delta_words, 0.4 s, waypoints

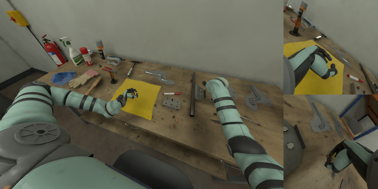R 473 517 372, 0 100 0, 100 0 5, 0, tips 15 30 90, 15 47 92, 5 37 57. L -34 453 415, 93 20 30, 32 -11 -94, 6, tips 14 -26 91, 15 -52 92, 6 -37 62. Base. Head 22 46. Camera 707, -1 75 66, 100 2 0

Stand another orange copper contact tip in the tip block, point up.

R up 5 near 1 tipaway 0 open 1t500501500i500499500m500500502 L right 0 close 1t500500500i500500500m500500499 B500500500
